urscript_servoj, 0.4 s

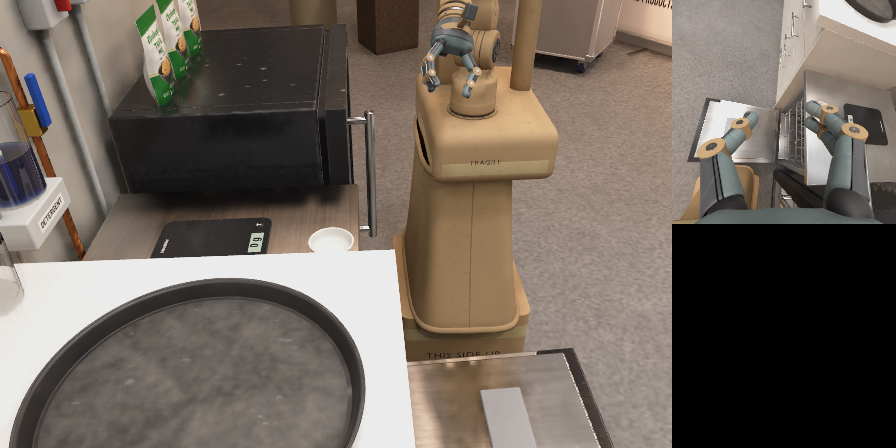R joints 26 -16 124 25 28 20, 394 -110 992, 78 -15 -61, 8 -94 32, 47, tips 0 -34 122, 10 28 123, -10 28 123. Torso joints 299. Camera 1398 -267 1413, -82 -5 -57, -2 100 -6
servoj([0.4594, -0.2760, 2.1592, 0.4277, 0.4890, 0.3416])
rq_move(141)
set_thumb([0.000, -0.034, 0.122])
set_index([0.010, 0.028, 0.123])
set_middle([-0.010, 0.028, 0.123])
set_torso([0.299])

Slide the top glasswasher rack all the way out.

servoj([0.2958, -0.1372, 2.0801, -0.4827, 0.4508, 1.2380])
rq_move(174)
set_thumb([0.000, -0.029, 0.122])
set_index([0.010, 0.025, 0.123])
set_middle([-0.010, 0.025, 0.123])
